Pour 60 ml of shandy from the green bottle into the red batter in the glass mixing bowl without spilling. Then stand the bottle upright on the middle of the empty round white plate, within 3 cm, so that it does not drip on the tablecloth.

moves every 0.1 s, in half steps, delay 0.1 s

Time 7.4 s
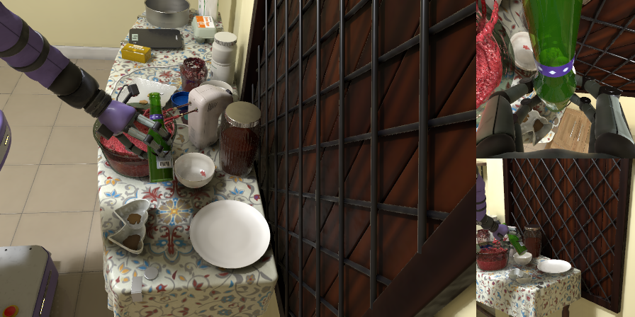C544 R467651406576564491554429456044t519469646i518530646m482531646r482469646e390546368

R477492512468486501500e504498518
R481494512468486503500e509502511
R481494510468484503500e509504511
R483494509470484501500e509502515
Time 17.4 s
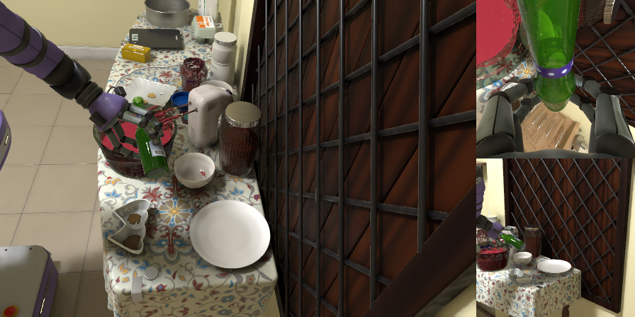C544 R463649405577561481561421495044t518469646i518529646m482530646r482469646e394549365

R533498471532520497500i502464485m502463483r502537486
R539498467532520497500i502464485m502463484r502537486
R543500466532518497500i502464485m502463484r502537486
R545502466532518497500i502464485m502463484r502537486
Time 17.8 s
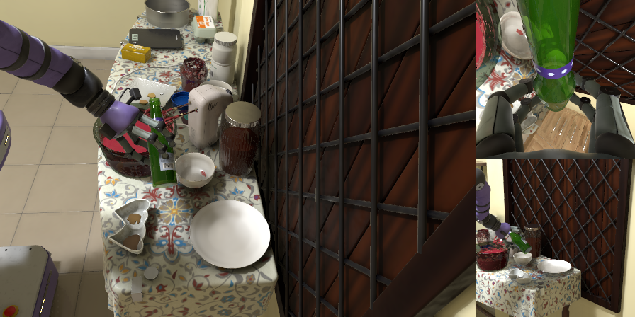C544 R471649399575564485557425466044t518469646i518529646m482530646r482469646e392553355

R545504466530520497500i502464485m502463484r502537486e502542450
R547506468531520495500i502464485m502463484r502537486e506546452
R549510468533520495500i502464485m502463484r502537486
R549512470532518497500i502464485m502463484r502537486
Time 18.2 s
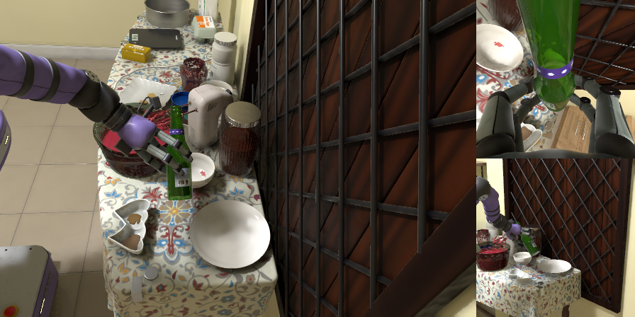C544 R482651392575565490548436440044t518469646i518529646m482530646r482469646e392562345

R549512472532518497500i502464485m502463484r502537486
R549514472532520497500i502464485m502463484r502537486
R548518474531520495500i502464485m502463484r502537486
R546520476531520495500i502464485m502463484r502537486
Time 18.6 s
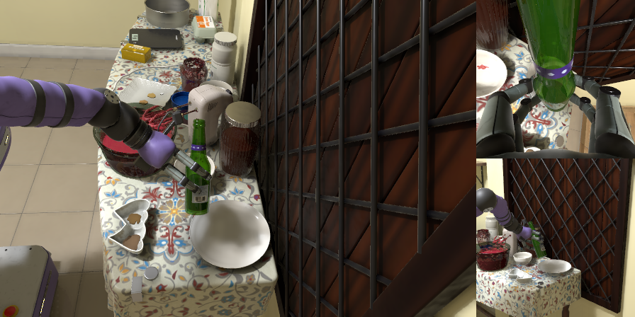C544 R494654385575566495536453419044t518469646i518529646m482530646r482469646e394573337

R546522476532520497500i502464485m502463484r502537486
R544522478532518497500i502464485m502463484r502537486
R540524481533518495500i502464485m502463484r502537486e512554483
R535526485533520495500i502464485m502463484r502537486e512536495
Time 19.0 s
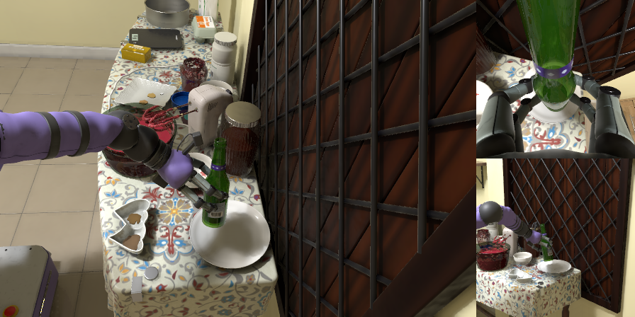C544 R504660381576565500522475406044t518469646i518529646m482530646r482469646e397586331

R529526489528518496500i502464485m502463484r502537486e514522503
R525524488524514498500i502464486m502463484r502537486e512518503
R521524490518512498500i502464486m502463484r502537486e512516503
R517526493512508497500i502464485m502463484r502537486e514516505
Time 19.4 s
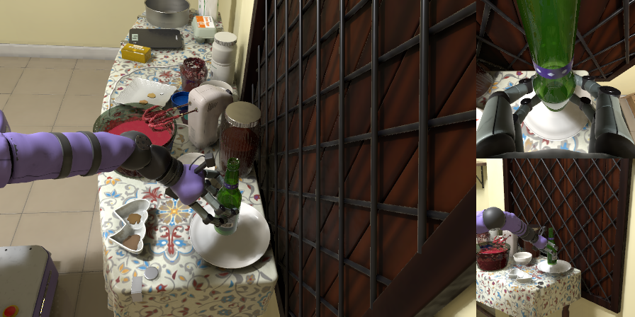C544 R511666378578563503509495401044t518469646i518529646m482530646r482469646e400592331

R512522497506504499500i502464485m502463484r502537486e510514503
R506520497i502464485m502463484r502537486e506508503
R504516498i502464486m502463484r502537486e507502507
R502512498i502464486m502463484r502537486e505498507
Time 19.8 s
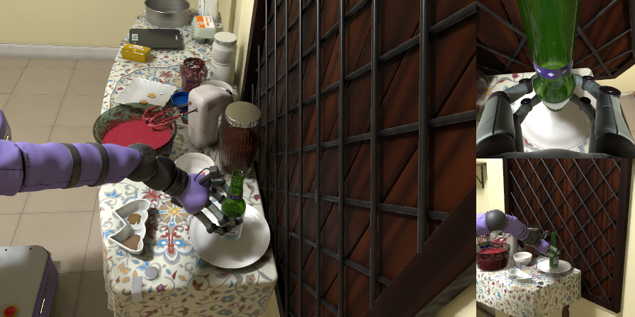C544 R514672377578562504506499400044t518469646i518529646m482530646r482469646e403595332

R500506498i502464486m502463484r502537486e504498504
R498504500i502464486m502463484r502537486
Ri502464486m502463484r502537486
R498500500i502464485m502463484r502537486
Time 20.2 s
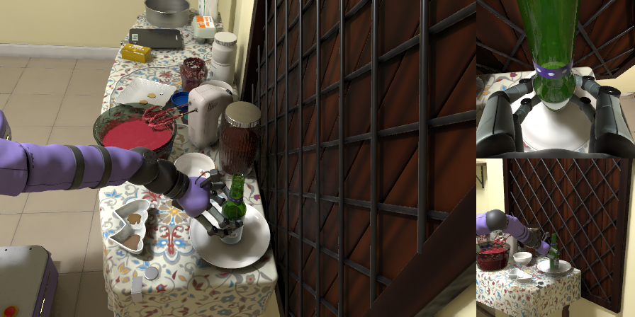C544 R514673377579562504506499400044t518469646i518529646m482530646r482469646e404596333

Ri502464486m502463484r502537486
Ri502464486m502463484r502537486
Ri502464486m502463484r502537486
R500502500t500513497i501481495m501480494r501520495
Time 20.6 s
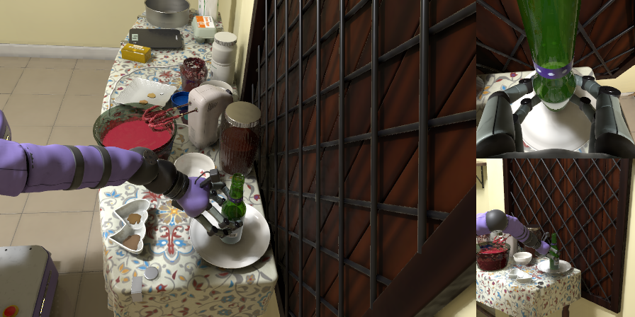C544 R514673377579562504506499400044t518469646i518529646m482530646r482469646e404596333

Rt500499500i500499500m500499500r500501500
Ri500501500m500501500r500499500
Rt500499500i500501500m500501500r500499500
Rt500499500i500501500m500501500r500499500
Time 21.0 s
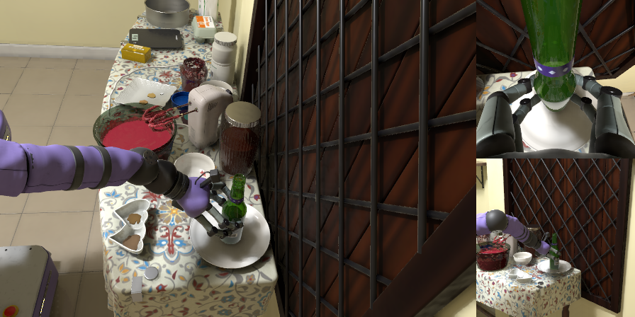C544 R514673377579562504506499400049t519467646i518532646m482533646r482467647e404596333

Rt500498500i500501500m500502500r500498500
Rt500491500i500509500m500509500r500491500
Rt500488500i500514500m500511500r500489500
Rt500492500i500511500m500509500r500492500
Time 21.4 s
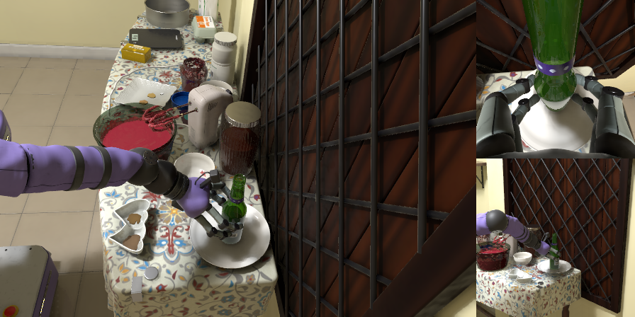C544 R514674377578562504506499400059t519461646i518536646m482538647r482462647e404596333

Ri500505500
hold
hold
R494498499t500495500i500505500m500505500r500494500
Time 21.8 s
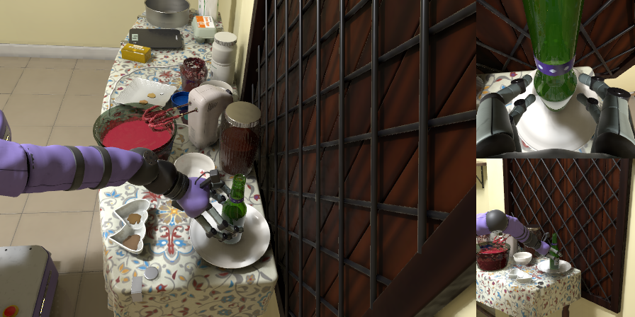C544 R514674377578562504506499400072t519456646i518544646m482544646r482457647e404596333

R486496499t500489500i500511500m500511500r500489500
R472488498t500496500i500504500m500505500r500495500
R454480496t500494500i500507500m500507500r500493500
R438472499t500498500i500502500m500503500r500497500
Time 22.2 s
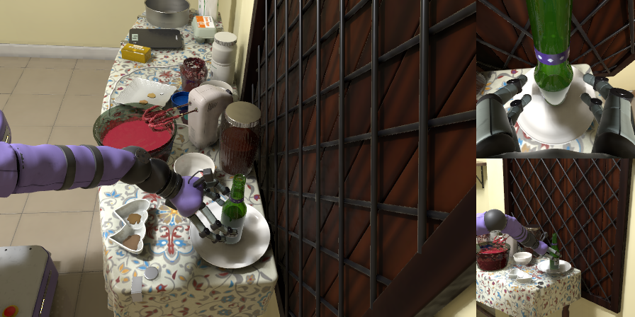C544 R509672376579562504505499400086t519449646i518551646m482551647r482449647e401595331

R428460500t500492500i500508500m500508500r500492500
R424454499t500498500i500502500m500502500r500498500
R430454498t500494500i500507500m500506500r500494500
R446464497t500498500i500503500m500502500r500498500
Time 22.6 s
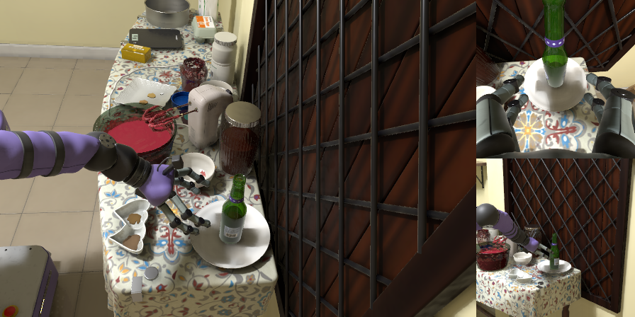C544 R493663376579562504506499400097t519443646i518556647m482557647r482443647e390586325

R466476499t500494500i500506500m500506500r500494500
R482486498
R492494497
R498498498
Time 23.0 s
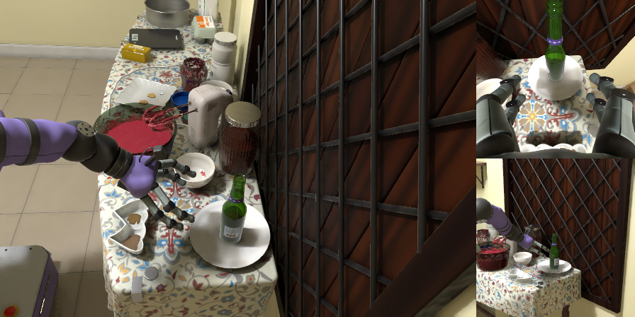C544 R486658375579562504506499400108t519438647i518562647m482562647r482438647e383580324

hold
hold
hold
hold
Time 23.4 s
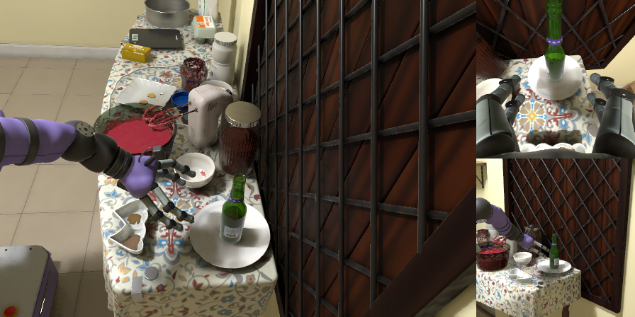C544 R486658375578562504506499400109t519437647i518563647m482563647r482438647e383580324

hold
hold
hold
hold
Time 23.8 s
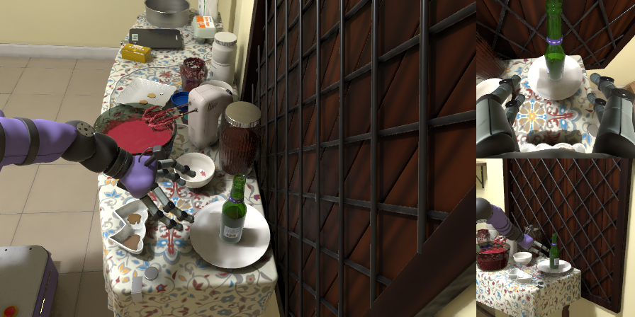C544 R486658375578562504506499400109t519437647i518563647m482563647r482438647e383580324

hold
hold
hold
hold
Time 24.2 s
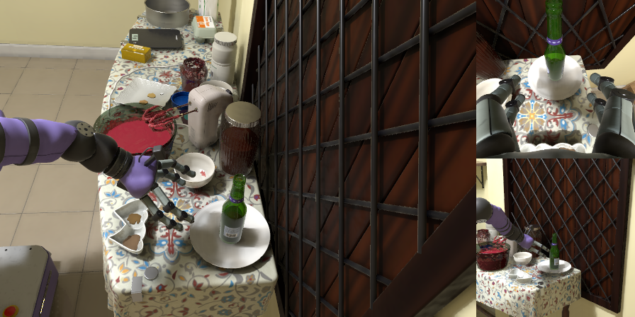C544 R486658375578562504506499400109t519437647i518563647m482563647r482438647e383580324

hold
hold
hold
hold
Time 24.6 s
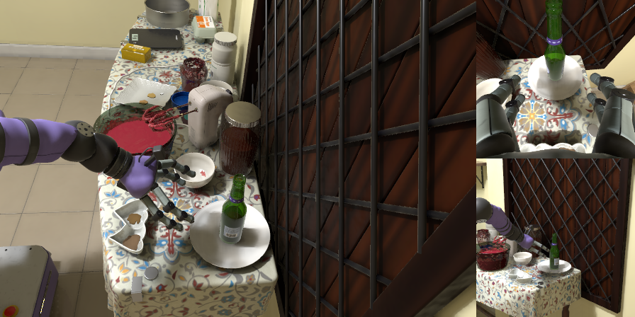C544 R486658375578562504506499400109t519437647i518563647m482563647r482438647e383580324

done
